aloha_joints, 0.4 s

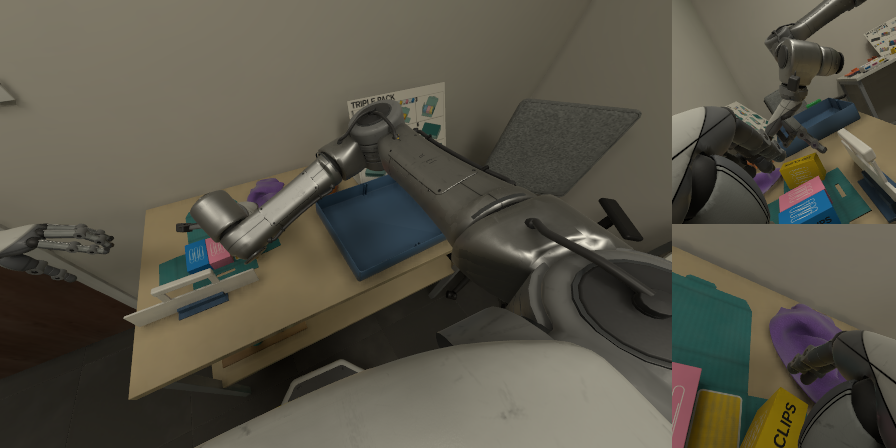R joints 83 23 -95 111 45 -91 131, 578 73 65, 1 5 -100, 95 -30 0, 104, tips 8 -16 131, 26 125 129, 6 128 133, -11 47 60. L joints 32 71 -22 80 141 -88 -72, 547 401 152, -12 -50 -86, -10 86 -49, 104, tips 9 10 133, 25 -112 135, 6 -112 136, -11 -113 131. Torso joints 675. Base. Camera 127 -24 588, 59 -23 -78, -36 -93 0
[0.565, 1.240, -0.382, 1.402, 2.469, -1.543, -1.258, 1.00, 0.009, 0.010, 0.133, 0.025, -0.112, 0.135, 0.006, -0.112, 0.136, -0.011, -0.113, 0.131, 1.455, 0.397, -1.666, 1.933, 0.789, -1.585, 2.285, 1.00, 0.008, -0.016, 0.131, 0.026, 0.125, 0.129, 0.006, 0.128, 0.133, -0.011, 0.047, 0.060, 0.675, 0.000, 0.000, 0.000]

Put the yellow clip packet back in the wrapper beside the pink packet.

[0.565, 1.240, -0.382, 1.403, 2.469, -1.542, -1.257, 1.00, 0.009, 0.010, 0.133, 0.025, -0.112, 0.135, 0.006, -0.112, 0.135, -0.011, -0.113, 0.131, 1.549, 0.238, -1.686, 1.732, 1.028, -1.709, 2.093, 1.00, 0.008, -0.016, 0.131, 0.026, 0.126, 0.130, 0.006, 0.127, 0.133, -0.011, 0.047, 0.060, 0.675, 0.000, 0.000, -0.001]
